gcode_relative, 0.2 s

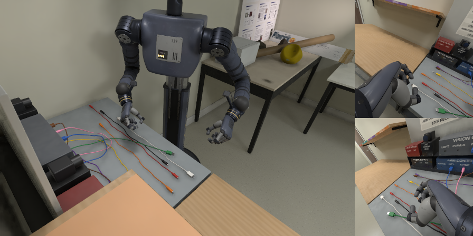R 329 -69 134, 13 78 -61, 99 -17 0, 13, tips 17 27 107, 17 67 108, 6 43 74, -10 40 66, -21 39 59. L 357 254 174, 24 -73 -65, -95 -31 0, 13, tips 17 -27 107, 17 -67 108, 6 -44 74, -10 -40 66, -21 -39 60. Base. Camera 1077 268 786, -79 -17 -59, -25 97 6

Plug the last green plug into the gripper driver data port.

T2 G91 G1 X0.0 Y0.0 Z0.0 A0.0 B0.0 C0.0 S13.3
M100 (base) 0.0 0.0 5.6
